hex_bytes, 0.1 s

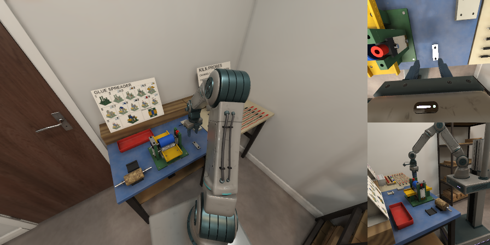R 61 602 572, 0 100 1, 85 -1 53, 47. Base. Camera 1543, 0 66 75, 100 0 0

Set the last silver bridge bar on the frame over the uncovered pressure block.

7CC85B92C8098007FF917800800800
